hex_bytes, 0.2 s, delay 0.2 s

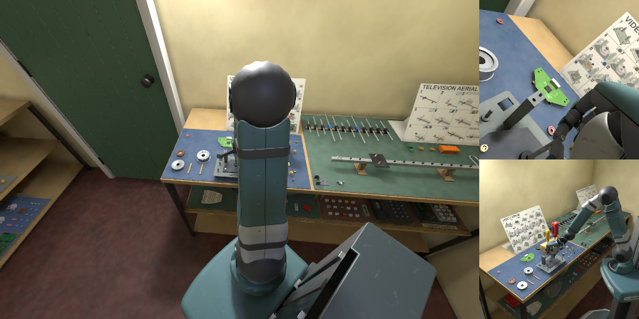R -14 646 590, -1 100 7, -10 -7 99, 0, tips 18 37 106, 19 53 108, 7 45 63. Base. Head -43 49. Camera 735, 0 75 66, 100 0 0

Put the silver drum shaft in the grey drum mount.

8027FE826800800800FF1800800800800800800800800800800800800800800
